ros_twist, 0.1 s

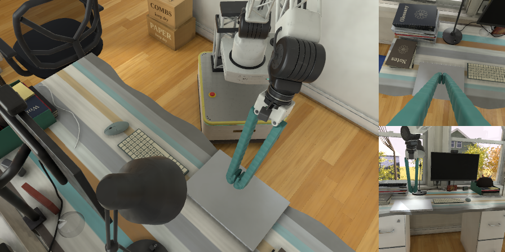R 971 -215 144, 22 -22 -95, -70 -71 0, 0. Camera 1375 -379 976, -59 2 -81, 3 100 0

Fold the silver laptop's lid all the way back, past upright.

twist: {linear: {x: 0.071, y: -0.077, z: -0.004}, angular: {x: 0.00, y: 0.00, z: 0.00}}
gripper: {position: 0.000}
